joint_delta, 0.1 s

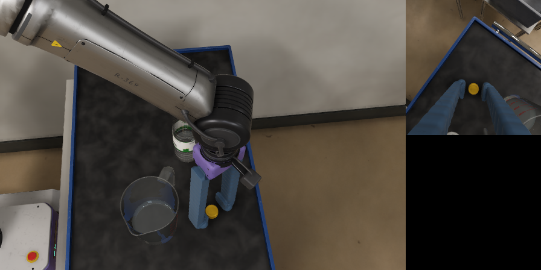R joints 14 62 65 0 53 -134, 897 -219 986, 0 0 -100, -87 -49 0, 46. Torso joints 380. Camera 820 -535 1897, 8 49 -87, 99 -12 2

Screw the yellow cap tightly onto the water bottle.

R500500500500500500472
